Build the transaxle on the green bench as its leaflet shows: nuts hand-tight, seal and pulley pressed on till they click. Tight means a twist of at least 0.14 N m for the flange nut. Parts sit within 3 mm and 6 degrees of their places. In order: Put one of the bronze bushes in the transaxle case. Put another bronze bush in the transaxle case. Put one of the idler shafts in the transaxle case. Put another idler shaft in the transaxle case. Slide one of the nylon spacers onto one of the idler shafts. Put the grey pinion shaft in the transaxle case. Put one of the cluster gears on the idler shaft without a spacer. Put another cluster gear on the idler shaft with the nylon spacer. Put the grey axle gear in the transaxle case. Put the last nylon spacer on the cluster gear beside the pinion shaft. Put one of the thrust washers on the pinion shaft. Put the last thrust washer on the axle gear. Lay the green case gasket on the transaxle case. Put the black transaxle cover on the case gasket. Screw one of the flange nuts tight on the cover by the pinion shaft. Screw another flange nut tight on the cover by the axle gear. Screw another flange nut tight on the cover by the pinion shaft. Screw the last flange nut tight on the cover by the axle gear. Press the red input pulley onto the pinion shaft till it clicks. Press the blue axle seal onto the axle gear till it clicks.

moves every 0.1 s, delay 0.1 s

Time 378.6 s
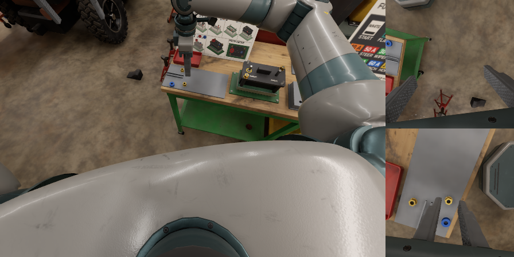C569 R494615365500600499499499400032e579557355 L409567373500600500401500483128e366518302 E490569

R492523500500486501500
R495524499500488501500
R496524499500488500500
R496523499501489500500
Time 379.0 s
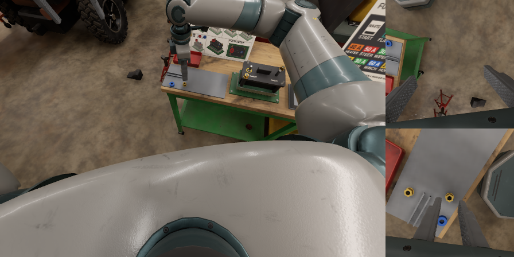C569 R491623365500600499515499401032e575561356 L409567373500600500401500483128e366518302 E490569

R497516499501492500500
R499509499
hold
R501500499
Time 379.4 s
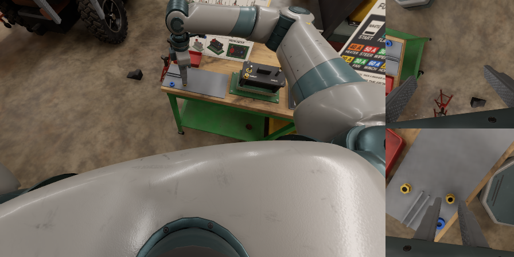C569 R490628365500600500524500403032e574565355 L409567373500600500401500483128e366518302 E490569

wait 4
R502499500
hold
hold
R502499499
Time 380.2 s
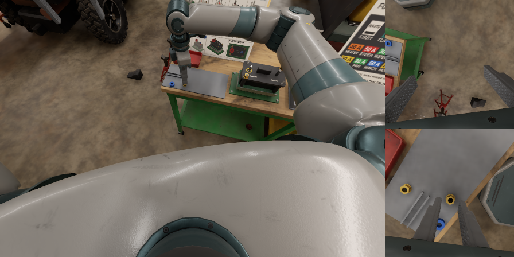C569 R490628365500600500524500403032e574565355 L409567373500600500401500483128e366518302 E490569

hold
hold
hold
R501505499
R501511498
